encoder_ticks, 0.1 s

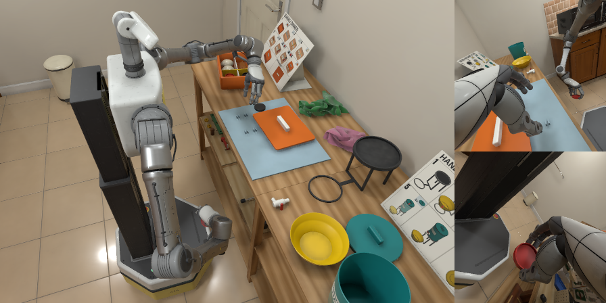R joints -7 53 -52 93 -73 45 46, 227 -197 614, 15 33 -93, -44 87 23, 53, tips 13 15 134, 26 85 135, 7 84 135, -11 44 64. L joints 44 50 -26 114 111 -79 -18, 515 117 1031, -30 -24 -92, -9 97 -22, 74, tips 11 -7 134, 25 -98 136, 7 -96 135, -11 -43 71. Torso joints 735. Base. Camera 83 -1002 1919, 20 66 -72, 96 -28 0
1972,2652,1462,3110,1223,2560,2566,53,13,15,134,26,85,135,7,84,135,-11,44,64,2553,2615,1747,3351,3308,1155,1839,74,11,-7,134,25,-98,136,7,-96,135,-11,-43,71,735,0,0,2048

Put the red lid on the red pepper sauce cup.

1984,2678,1487,3172,1244,2580,2542,39,13,20,134,26,82,134,7,82,134,-11,44,64,2547,2614,1760,3331,3335,1170,1883,75,11,-5,134,25,-97,136,7,-96,136,-11,-43,72,735,0,0,2048
